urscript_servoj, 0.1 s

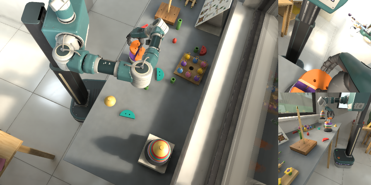R joints 90 14 -99 92 133 -83 -86, 356 86 997, -13 -7 -99, -93 34 10, 43, tips 15 17 124, 24 75 126, 6 75 125, -10 43 56, -22 42 51. Torso joints 732. Base. Camera 384 -653 2061, 1 38 -93, 100 5 4
servoj([1.5741, 0.2374, -1.7324, 1.5994, 2.3234, -1.4437, -1.5095])
rq_move(140)
set_thumb([0.015, 0.017, 0.124])
set_index([0.024, 0.075, 0.126])
set_middle([0.006, 0.075, 0.125])
set_ring([-0.010, 0.043, 0.056])
set_little([-0.022, 0.042, 0.051])
set_torso([0.732])
set_base([0.000, 0.000, 0.0000])

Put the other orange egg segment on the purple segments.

servoj([1.5702, 0.2346, -1.7344, 1.5938, 2.3211, -1.4459, -1.5121])
rq_move(179)
set_thumb([0.016, 0.035, 0.121])
set_index([0.024, 0.066, 0.124])
set_middle([0.006, 0.066, 0.123])
set_ring([-0.010, 0.044, 0.056])
set_base([0.000, 0.000, 0.0001])
